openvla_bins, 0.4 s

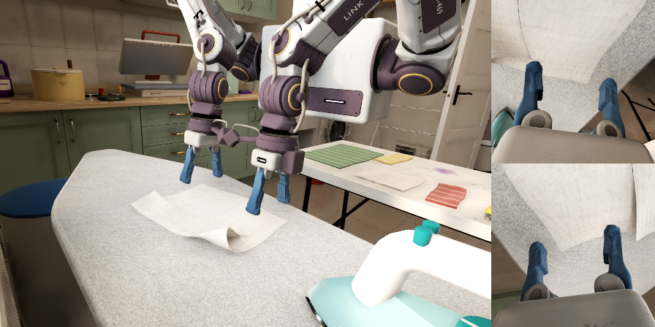R -90 23 614, -11 96 24, -66 11 -74, 72. L 41 65 502, -11 97 24, 66 -11 75, 72. Base. Camera 1135, 4 -95 -31

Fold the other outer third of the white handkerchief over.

128 128 128 131 129 126 255 129 128 128 131 130 127 255 128 128 128
